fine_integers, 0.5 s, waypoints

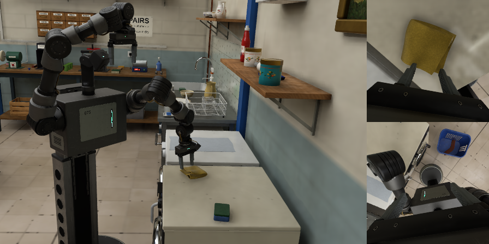R 317 6 612, 0 0 -100, 0 -100 0, 110. L 414 358 43, 2 13 -99, -22 -97 -13, 57. Camera 1528 -956 806, -63 72 -29, 74 67 4
31706,585,61161,-31395,-2,11,11000,41400,35751,4257,-29954,3350,-129,5679

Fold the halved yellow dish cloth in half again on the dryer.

31697,872,61189,-31408,-3,11,11000,41426,35784,1868,-29955,3373,-203,5179
